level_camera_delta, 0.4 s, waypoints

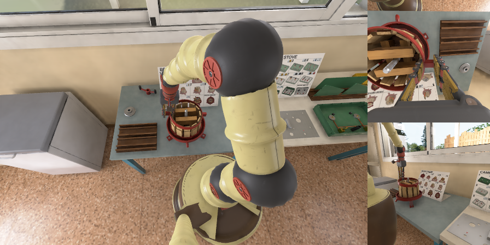R -88 724 450, -13 99 1, -99 -13 -8, 28. Base. Camera 1706, 0 88 47, 100 0 0

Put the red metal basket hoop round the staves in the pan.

R501500499500500500514 B500500500
